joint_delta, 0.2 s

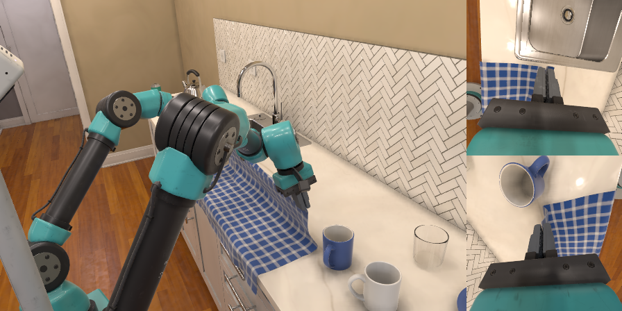R joints -21 27 106 -41 59 155, 608 -173 1078, 14 -23 -96, -93 32 -21, 3. L joints 1 42 70 -54 55 97, 805 424 1081, 33 40 -85, 92 -33 20, 2. Camera -72 -760 1639, 56 71 -42, 76 -65 -9

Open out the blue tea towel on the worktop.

R489508564501494540503 L521477603447478554498
